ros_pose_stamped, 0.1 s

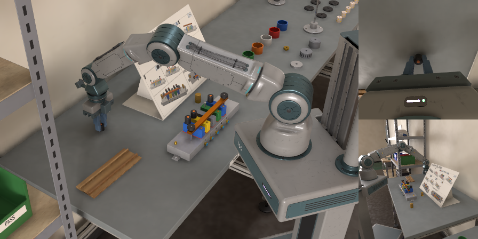R 555 -428 21, 0 0 -100, -77 -64 0, 21. Base. Camera 692 1003 1148, -23 -75 -62, -96 29 0
pose: {position: {x: 0.5551, y: -0.4278, z: 0.0210}, orientation: {x: 0.906, y: -0.423, z: 0.000, w: 0.000}}
gripper: {position: 0.0210}
base: {forward: 0.0000, left: 0.0000, turn_left: 0.000}

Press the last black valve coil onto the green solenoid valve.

gripper: {position: 0.0010}
